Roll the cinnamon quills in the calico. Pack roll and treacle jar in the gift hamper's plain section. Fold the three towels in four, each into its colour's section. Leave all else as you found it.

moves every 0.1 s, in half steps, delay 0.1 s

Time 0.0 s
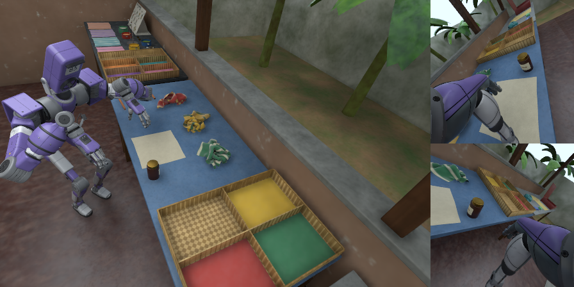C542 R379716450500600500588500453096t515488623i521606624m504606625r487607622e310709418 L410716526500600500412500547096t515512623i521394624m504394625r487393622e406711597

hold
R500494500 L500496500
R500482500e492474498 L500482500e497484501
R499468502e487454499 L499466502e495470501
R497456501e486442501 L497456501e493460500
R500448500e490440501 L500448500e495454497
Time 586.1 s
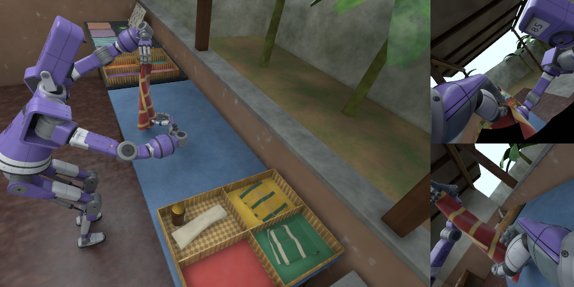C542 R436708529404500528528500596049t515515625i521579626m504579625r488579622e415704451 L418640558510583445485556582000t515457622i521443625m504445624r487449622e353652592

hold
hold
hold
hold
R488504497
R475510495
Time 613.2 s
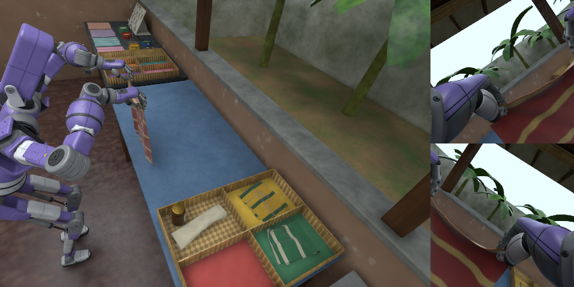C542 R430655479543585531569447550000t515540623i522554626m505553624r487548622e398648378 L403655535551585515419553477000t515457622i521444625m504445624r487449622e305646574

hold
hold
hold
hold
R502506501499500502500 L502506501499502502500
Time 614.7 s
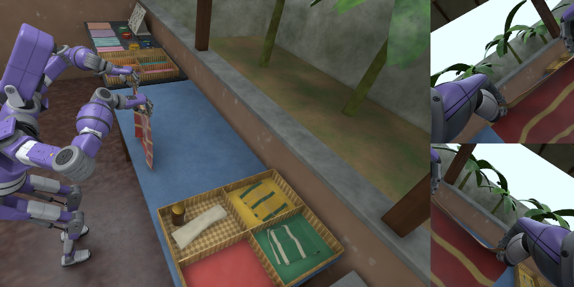C542 R437665481537589527573454551000t515540623i522554626m505553624r487548622e400651381 L409665539545589510413546479000t515457622i521444625m504445624r487449622e308650575

R538514518e508500518 L538516518e520498493
R539516516499500502500 L538516518500500500500e519502495
R538516515 L536514518499500502500e522506494
R537522517497500501500 L534520517e522508494
R534526517497500501500 L532526516501500503500
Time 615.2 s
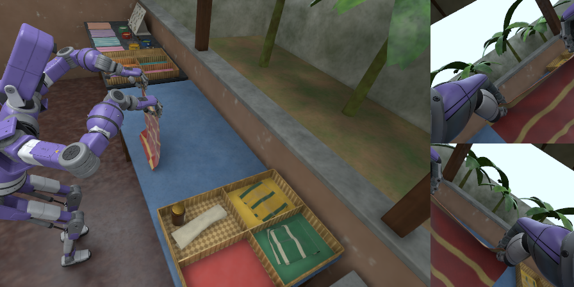C542 R446669486535590526573456552000t515540623i522554626m505553624r487548622e402652386 L419669543542590510412543479000t515457622i521444625m504445624r487449622e314651573

R534528517499500502500 L532530516
R535532516499500502500 L535536516499500502500
R535536516499500502500 L535538516498500503500
R535542516498500503500 L535540516
R535542516 L532540516501500503500
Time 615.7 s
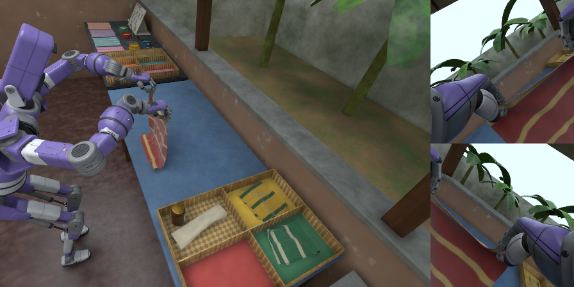C542 R456678490534591524574459553000t515540623i522554626m505553624r487548622e405656392 L428678548540591509411541479000t515457622i521444625m504445624r487449622e319654572

R534542517499500502500 L532542516
R532542516499500502500 L534540517499500502500
R533540515499500502500e506510525 L534542517498498503500e526512492
R533542515499500502500 L535540516e526510487
R533538515499500502500 L533540515501500503500
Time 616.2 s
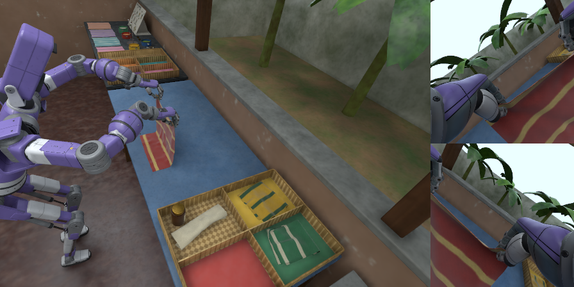C542 R465689495531592523575462554000t515540623i522554626m505553624r487548622e407660398 L437689552537592509410538478000t515457622i521444625m504445624r487449622e326659570

R535540516498500503500 L534540517
R537538517 L534538517499500502500
R537542519496500502500 L536542518498500503500
R537544519 L538542518500500504500
R539542520499502502500 L538542518500500504500
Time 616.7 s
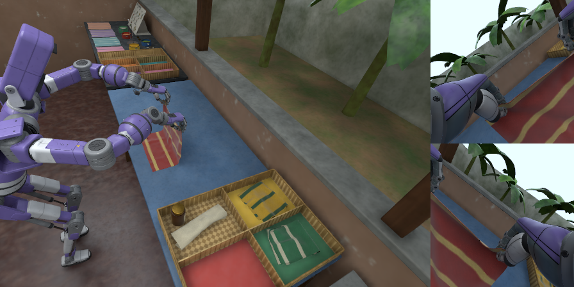C542 R475701500528594520576465555000t515540623i522554626m505553624r487548622e409665409 L447701557534594508409535478000t515457622i521444625m504445624r487449622e335664565

R540544519498502503500 L540542519
R537538517 L537538517499500502500
R533538515499500502500 L535536516
R530532513499500502500e497510540 L529532514501498503500
R525526512499500502500 L525528512501498503500
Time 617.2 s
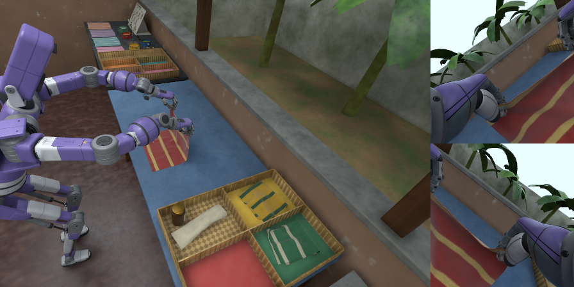C542 R483711504526595519577468555000t515540623i522554626m505553624r487548622e409670419 L456711561532595507408532478000t515457622i521444625m504445624r487449622e343669559

R518516508 L518518508
R511512504 L512512507500500500500
R506504501498500499500 L505506503
hold
hold
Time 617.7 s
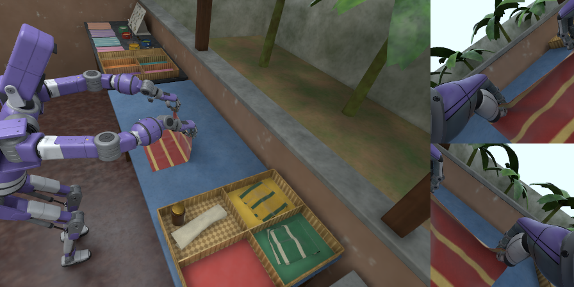C542 R487714505525595518577469555000t515540623i522554626m505553624r487548622e409672425 L460715563530595507408531478000t515457622i521444625m504445624r487449622e348672553

hold
hold
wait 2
R493502496 L493500496e493492508
R484504491504500498500 L485502494501500498500e483490518
R474504485505500496500 L473504487501500494500
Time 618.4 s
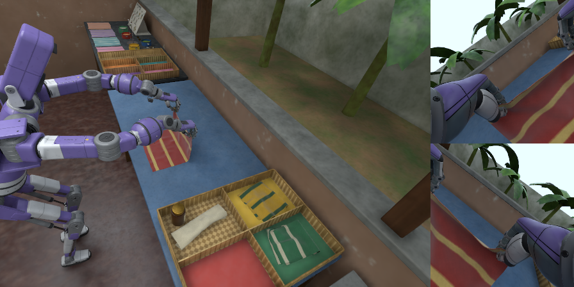C542 R486715505525595518577469555000t515540623i522554626m505553624r487548622e409671425 L459715562530595507408531478000t515457622i521444625m504445624r487449622e347671554

R464506479504500493500 L464506482501500491500
R456508476505500491500 L455506478502500489500
R452508474508500491500 L452508474503500488500
R454508475508500491500 L454510475503500488500
R456510476508500491500e494514448 L455512478503502490500
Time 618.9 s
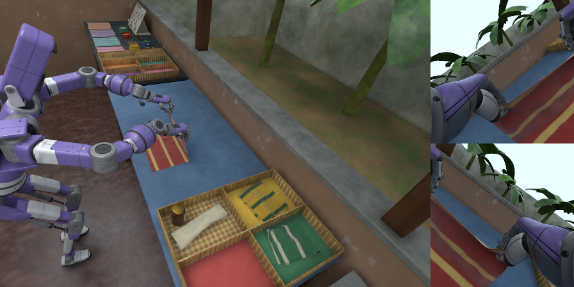C542 R477716500532592522575461553000t515540623i522554626m505553624r487548622e409674409 L450716557538592509411539478000t515457622i521444625m504445624r487449622e336673564

R459512478507500492500e493514457 L458512480503502490500
R462512482504498493500e490524462 L462514482501500491500
R463518483505498491500e489528463 L464516482501500491500
R463520483507500492500 L463520483503500490500
R464522482507500492500 L463524483503500490500e468526511
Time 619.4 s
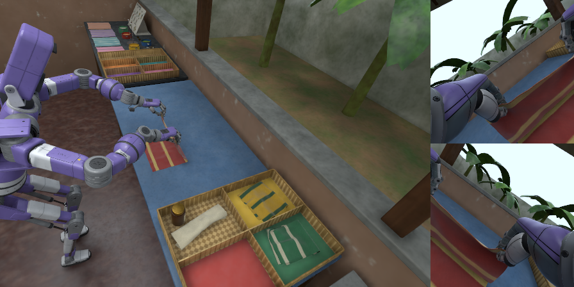C542 R466719495540587528571451551000t515540623i522554626m505553624r487548622e407680397 L439719552547588511415548479000t515457622i521444625m504445624r487449622e326680570

R464522482505500491500 L463524483502500489500e469526510
R463526483505500491500 L463526483502500489500e471530506
R465528484507500492500 L465526484503500490500
R468526484507500492500 L470524485503500490500
R470530485505500491500 L470530485501500491500
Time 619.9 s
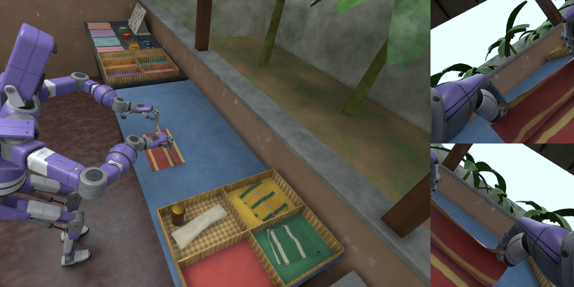C542 R457725490546582533567443548000t515540623i522554626m505553624r487548622e403688389 L430725548555582514420557481000t515457622i521444625m504445624r487449622e318687572

R471530486505500491500 L471530486501500491500
R471532486507500492500 L470532487503500490500
R471536486507500492500 L470536487504500489500
R471540486505500491500 L471538486502502489500
R473540487506500490500e484528488 L473538487502500489500e478528494
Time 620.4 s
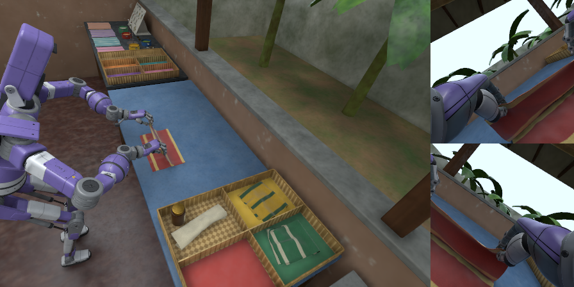C542 R449733486552577537563436544000t515540623i522554626m505553624r487548622e398696384 L422733544562577515426564482000t515456622i521444625m504445624r487449622e311696571

R475536488506500490500 L474538489503500490500
R478534490504500493500 L477534489503500490500
R480532491505500496500 L480530491502500492500
R485522494505500496500 L487522495500500496500
R490516497502500497500 L490516497499500497500
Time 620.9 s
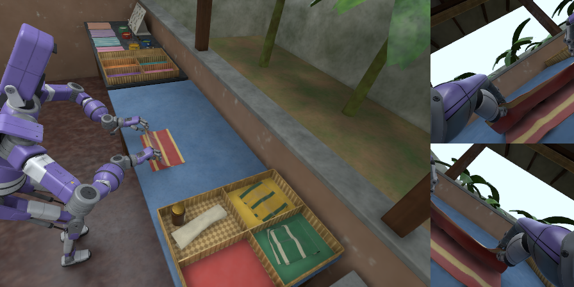C542 R443743483558570541558429541000t515540623i522554626m505553624r487548622e393704381 L415742541569570517432571484000t515456622i521444625m504445624r487449622e305705569

R497508498
hold
L500502500
hold
hold
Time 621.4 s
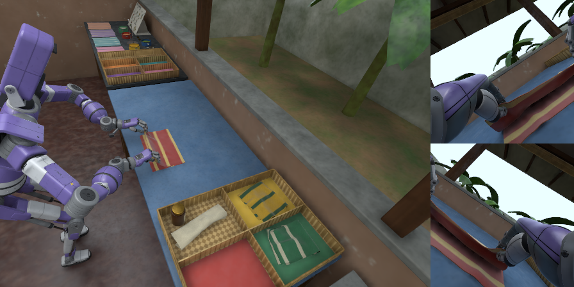C542 R442744483559570542557428540000t515540623i522554626m505553624r487548622e392705381 L414744540570570517432572484000t515456622i521444625m504445624r487449622e305705569

R498502499501500498500 L500502500501500498500
R498506496 L499506497
R494510494501500498500 L497512494501500498500
R493514491502500497500 L495516493500500496500
R493520489503500495500 L495518493501500494500
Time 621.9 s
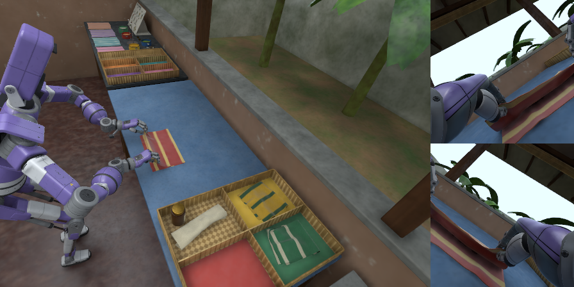C542 R441745482559569542556427540000t515540623i522554626m505553624r487548622e392706381 L414745540570569517433572484000t515456622i521444625m504445624r487449622e304707568

R491522488505500496500 L494520490501500494500
R491520488504500498500 L494520490
R492518490502500497500 L494520490502500497500e502510492
R495514493502500497500 L497514494500500496500
R496510495 L498510496
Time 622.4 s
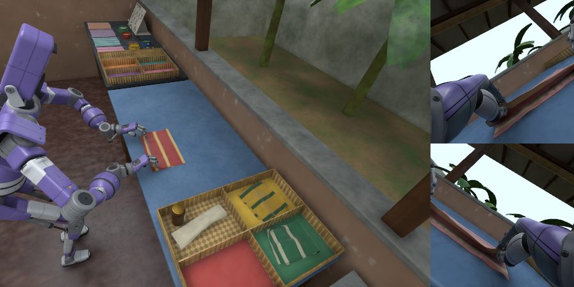C542 R439750479562565544553424538000t515540623i522554626m505553624r487548622e389709380 L413750537574565518436576485000t515456622i521444625m504445624r487449622e304711566

hold
R498502499
L500500500
hold
Lt502489496
R502498501t501511496i498491496m500498499r500502500 Lt501492497i500508497m500502499r500499500
Rt500503499i499498498m500501500r500506500 L502498501t501501500i500502499m500498500r500495500
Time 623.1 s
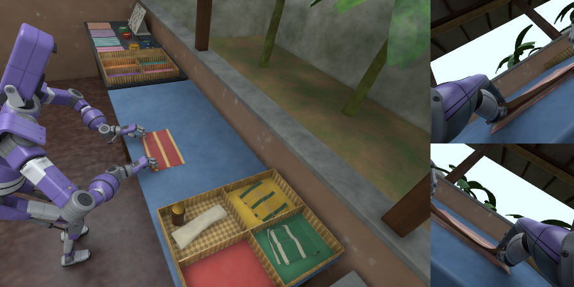C542 R439751479562565544553424537000t515540623i522554626m505553624r487548622e388709379 L413751537574565518437576485000t515456622i521444625m504445624r487449622e304711565

R503496502t500495501i499505500m499506501r500511500 L504496500t500508502i500498500m500496501r500492500
R503494502t500496501i499503500m499504501r500507500 L504494500t500509502
R503494502t500490501i499508500m500508500r500510500 L504494500t500513502i500493500m500494501r500493500
R502494501t500496501i500502500m500502500r500503500 L502494501t500505501i500497501m500498501r500497500
R498494499t500494500i500505500m500505500r500506500 L498496499t500504500i500496500m500496500r500496500
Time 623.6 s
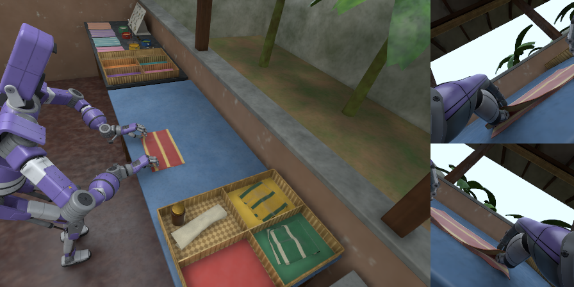C542 R439750479562565544553424537010t515534624i521560625m504560625r487560622e389709380 L414750537574565518437576485013t515467624i521440625m504440625r487440621e305711565

R493496496t500498500i500502500m500501500r500502500 L494496499
R489498491t500497500i500504500m500503500r500504500 L487496495t500502500i500497500m500497500r500497500
R483498490t500499500i500501500m500501500r500502500e499494490 L481498493i500498500
R478496490t500497500i500502500m500503500r500503500 L478498490t500503500i500498500m500498500r500497500
R478498490t500498500m500502500 L477498491t500502500r500498500
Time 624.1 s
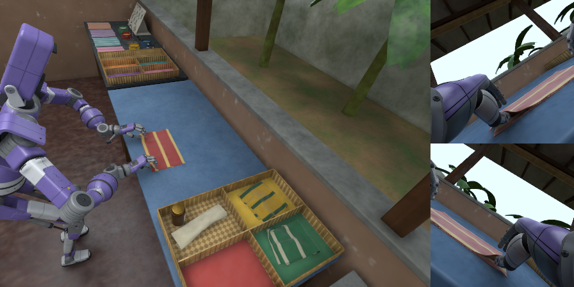C542 R436749478562565545553424537018t515530624i521564625m504563625r487564622e388708378 L410749536574565518437576485019t515470625i521436625m504436625r487436621e303711566

R479498488t500497500i500503500m500503500r500502500 L477498491t500502500i500498500m500498500r500498500
R481500489 L480500491t500502500i500498500m500498500
R486500492t500498500i500502500m500502500r500502500 L486500492t500502500i500498500m500498500r500498500
R491500495 L490500497
Ri500501500
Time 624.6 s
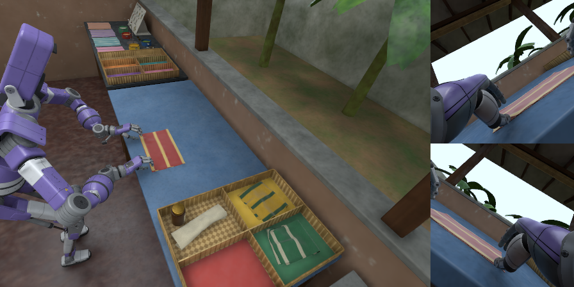C542 R432749475562565544553424537024t515527624i521567625m504567625r487567622e387708375 L405749534574565518437576485024t515473624i521433625m504433625r487433622e299711566

R498500499 L498500499
hold
hold
R502492501497498501500t500498500i500502500m500502500r500502500 L502492501501498503500t500502500i500498500m500498500r500498500e507492504
R501484503495494504500t500497500 L502484501499494506500e510488506
R500476504492492509500t500494500i500506500m500506500r500506500 L503474499497490512500t500506500i500494500m500494500r500494500
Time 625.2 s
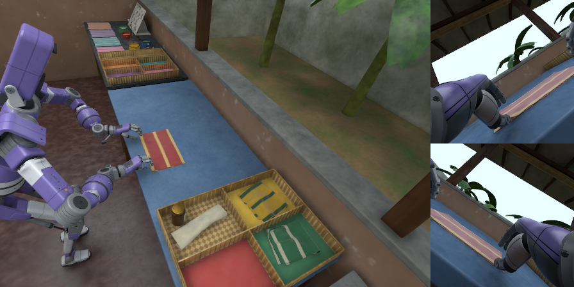C542 R431748475561565544553424539027t514526624i521568625m504568625r487569622e387707374 L405748534573565519437576484027t515474624i521432625m504432625r487431622e299711567

R497472505489488515500t501498500i500502500m500502500r500502500 L503472499495488516500t500502500i500498500m500498500r500498500
R498474503488486516500t501494500i500506500m500506500r500506500 L505472499494488518500t500507500i500493500m500493500r500494500
R498480503488486516500t500498500i500502500m500502500r500502500 L505478499493486519500t500502500i500498500m500498500r500499500
R499490506487486514500t500493500i500507500m500507500r500507500 L505488499493486519500t500507500i500493500m500493500r500493500
R498494508485484514500t500498500i500501500m500501500r500501500 L507496500492486518500t500502500i500499500m500499500r500499500
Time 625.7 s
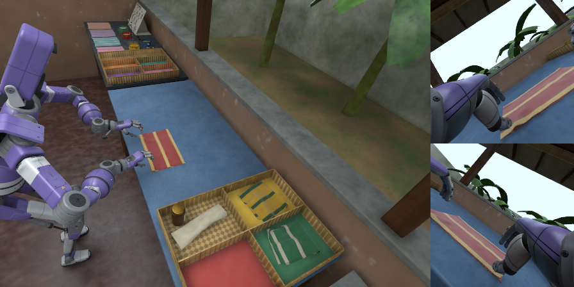C542 R430743476547577543557436552039t515520624i521574626m504574625r487575622e389699371 L406742533560577522428564473039t515480624i521426625m504426625r487425622e304708568

R497498512482482515500t500493500i500506500m500506500r500506500 L509498501489484519500t500507500i500494500m500494500r500493500
R496498514482482515500t500498500i500501500m500501500r500501500 L509498501488484521500t500502500i500499500m500499500r500499500
R498498515480482514500t500493500i500507500m500507500r500507500e528456516 L511498502485482521500t500507500i500493500m500493500r500493500e539490493
R495498516478480515500t500499500i500501500m500501500r500501499 L511500502485482521500t501501500i500498500m500499500r500499500
R495500516478478515500t500494500i500507500m500507500r500507499 L511500504485482521500t501507500i500493500m500493500r500493500
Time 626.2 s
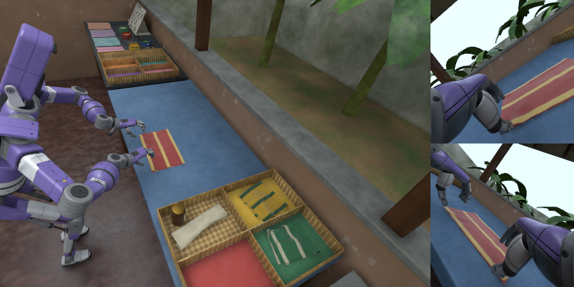C542 R429742479530588536554453570053t515513624i521581626m504581625r487581622e394689373 L407742534542589521424546455053t514487624i521419625m504419625r487419622e313707566

R496498519476478514500t500498500i500502500m500502500r500502500 L513498505484480523500t500502500i500499500m500498500r500498500
R496498519476480514500t500493500i500507500m500507500r500507500 L514500504484480523500t500507500i500494500m500493500r500493500
R493498519475478515500t500498500i500501500m500501500r500501500 L515500502485482521500t500502500i500498500m500498500r500499500
R494500518478480515500t500493500i500506500m500506500r500506500 L512500503486484520500t500507500i500493500m500494500r500494500
R494498518479482513500t500497500i500502500m500502500r500502500 L511498504486482520500t500502500i500498500m500498500r500498500
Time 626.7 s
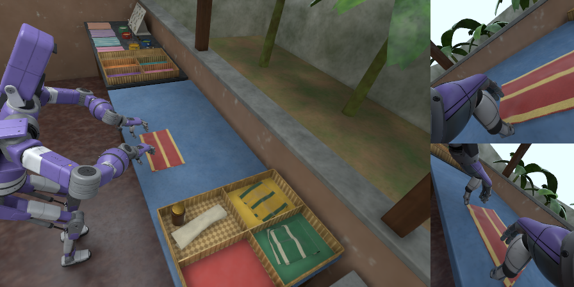C542 R427743484511598518541479589065t515507625i521587626m504587625r487587622e404672385 L410743534518598511426521436066t515493625i521413626m504413625r487413622e324705561

R494500518480482511500t500493500i500507500m500507500r500507500 L510500503487484518500t500507500i500494500m500494500r500493500
R496500514482484510500t500497500i500503500m500503500r500503500 L509500501488486516500t500503500i500497500m500497500r500497500e528488488
R496502511485488510500t500494500i500506500m500506500r500506500e509458547 L510500503490488513500t500506500i500494500m500494500r500494500
R497500510487490506500t500497500i500503500r500503500e507476536 L508500502491490511500t500503500i500497500m500497500r500497500
R496502507491492504500t500495500i500505500m500506500r500506500e504492521 L504502500495494509500t500506500i500495500m500494500r500494500
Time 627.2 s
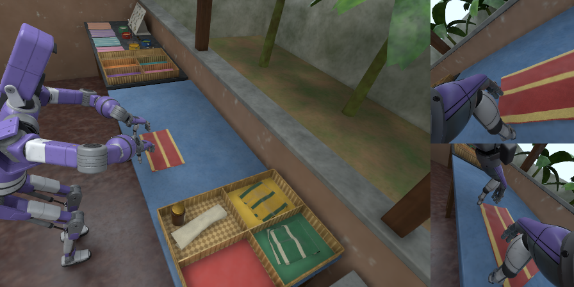C542 R425743487502600505530495595079t515500625i521594626m504594626r487594622e407659396 L412743535504600503433505426079t515500625i521406626m504406626r487406622e330703558

R499498506496496502500r500504500e503500511 L503498502497496505500t500504500
R498500503496498502500 L502500501
Li500499500
R500500500500500500500
hold
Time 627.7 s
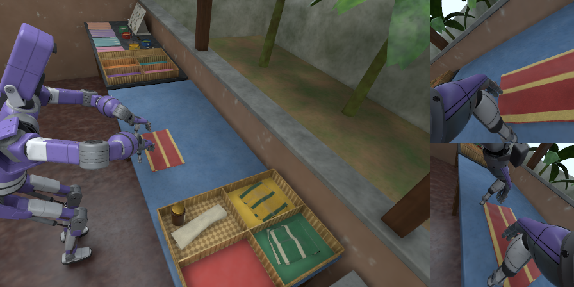C542 R425743488500600501527499596087t515496625i521598626m504598626r487599622e407658400 L412743535501600501435501424088t515505625i521402626m504402626r487401622e332703557

hold
B501500500
B510500500
B525500500
B540500500
B548500500
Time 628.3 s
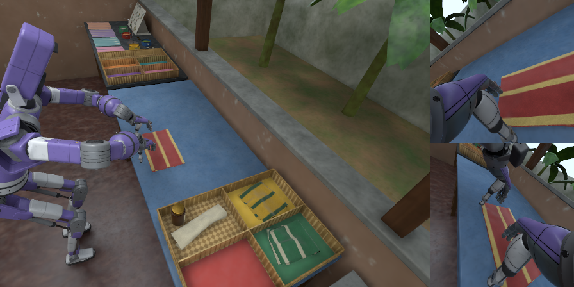C542 R428742489501600501528498596087t515496625i521598626m504598626r487599622e411658402 L415742536501600501435502424088t515505625i521402626m504402626r487401622e336703559

B546500499
B533500499
B516500500
hold
hold
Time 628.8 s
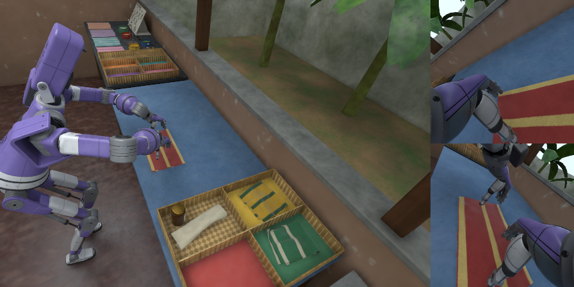C542 R447743498500600501528499596087t515496625i521598626m504598626r487599622e429658410 L435743545500600501434501424088t515505625i521402626m504402626r487401622e354703567

hold
hold
hold
hold
hold
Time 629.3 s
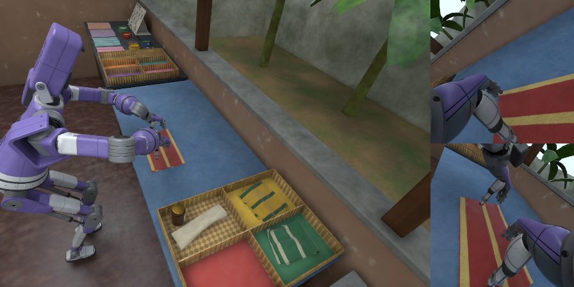C542 R446743497500600501528499596087t515496625i521598626m504598626r487599622e428658410 L433743545501600501435501424088t515505625i521402626m504402626r487401622e353703567

R500510500 L500510500
R500520500e502522497 L500520500e498504499
R500532500e502536497 L501532498e496512495
R500538500e503536499 L501538498
R500538500 L501540498
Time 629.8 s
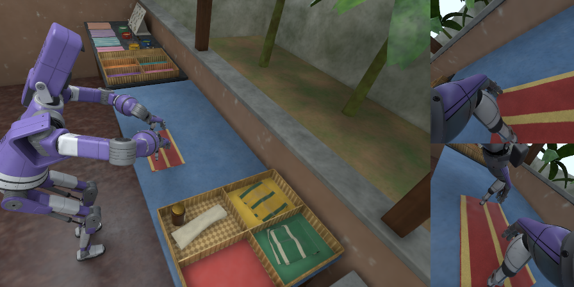C542 R446747497500600501528499596087t515496625i521598626m504598626r487599622e429662409 L434747545501600501435501424088t515505625i521402626m504401626r487401622e353704567

R500528500 L500530500
R500520500 L499520502
R501512498 L499512502
R500506500 L499506502
R500504500 L500506500
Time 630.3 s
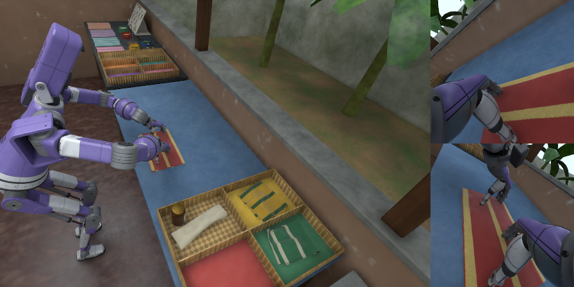C542 R446754497500600501528499596087t515496625i521598626m504598626r487599622e429668410 L434754545501600501434501424089t515505625i521402626m504402625r487401622e352707565

Lt500499500
hold
Rt501499500
Rm501500500
hold
R496502500500506500500 L503504502500506500500
R492502498500512500500 L510504503500512500500t501498500
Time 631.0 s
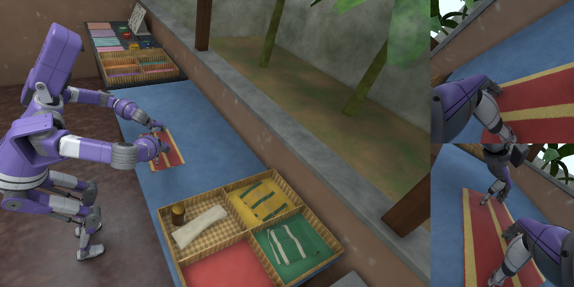C542 R446754497501600501528499596088t515495625i521598626m504599625r487599622e429668410 L434754545501600501434502425089t515506624i521402626m504402625r487401622e352707565

R488502497500516500500 L516504505499516502500
R485504498500520500500 L519504507499520502500
R484504500500522500500m500499500 L520504505500522500500
R486502501500520500500 L519504504500522500500
R487502499500518500500 L517504503498520499500
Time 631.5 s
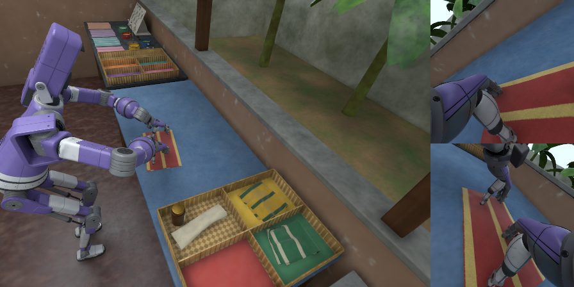C542 R442754497501600501545499589088t515495625i521598626m504599625r487599622e428674407 L439754546501600501421502438088t515505624i521402626m504402625r487401622e352706567

R488502500500514500500t501501500 L515504502498514499500
L509504501500508500500
hold
Rm499499500
Lt500498501m501500500
R500502500500502500500t501500500 L502504501
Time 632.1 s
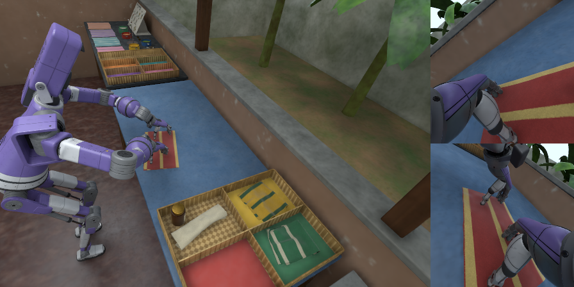C542 R440754497501600501551499586087t515495624i521598626m504598625r487599622e428676406 L440754546501600501417502444088t515505624i521402626m504402625r487401622e352705567

R497502501500508500500 L506504501499506502500
R492502502500512500500e501502503 L512504500499512502500m501499500
R486502504502518501500 L516504500500520500500
R485502503500522500500 L521504500500522500500
R485502503500522500500t502500500m501500500 L521504500500522500500m500499500e505488503
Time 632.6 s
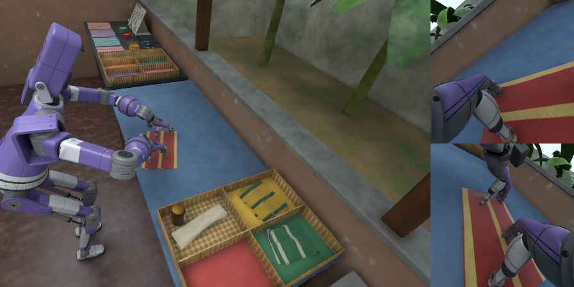C542 R438754497501600501560498580087t515495624i521598626m503598625r487599622e428677407 L443754546501600501412501452088t515505625i521402626m505402625r487401622e353704567

R485502505500520500500 L520504498500522500500
R485502505500520500500 L518504497500520500500t499497500
R486502504500520500500 L518504497498520499500
R486502504500520500500 L518504497498520499500m500499501
R487502506500518500500t501501500 L518504497500520500500
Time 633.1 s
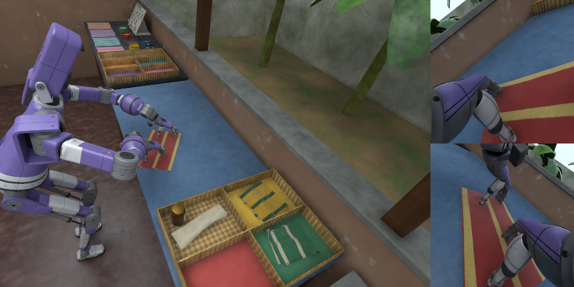C542 R435754498501600501574498567088t516495624i521598626m504599625r487599622e428681410 L448754545501600500405501470088t515504624i521402626m504401625r487401622e354702567

R487502506500518500500 L519504495500520500500m499500501
R487502506500520500500 L520504493500520500500
R487502506500520500500e503506527 L518504492500520500500t500499500
R489502507500518500500t500499500 L518506492499520502500
R488502509500518500500 L518504492499520502500m501499500
